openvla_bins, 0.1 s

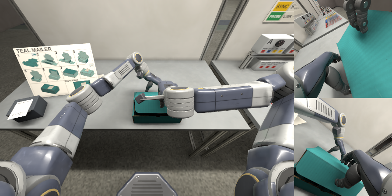R 66 -1 505, 0 44 90, 0 -90 44, 56, tips 15 7 124, 21 77 126, 4 78 125, -13 75 121, -27 78 109. L 51 -24 670, 1 80 60, -100 3 -3, 96, tips 16 8 123, 21 -98 126, 4 -107 126, -13 -107 122, -28 -104 102. Base. Head 0 49. Camera 1399, 0 -66 -75

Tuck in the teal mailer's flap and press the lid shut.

128 127 130 125 128 128 109 128 128 128 128 128 128 128 128 128 128 128 128 128 128 128 128 128 128 128 128 128 255 128 128 128 128 128 128 128 128 128 128 128 128 128 128 128 128 128 128 128 128
